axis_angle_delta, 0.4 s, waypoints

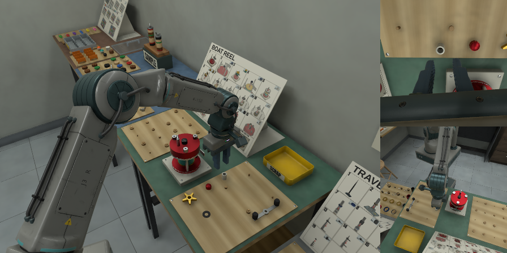R 545 354 70, -1 -1 -100, -95 -31 1, 27. Camera 266 -257 731, 23 76 -61, 94 -33 -5

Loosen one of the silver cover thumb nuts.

position: -7.7 8.4 10.5; rotation: 0.00 0.00 -1.00 23.9
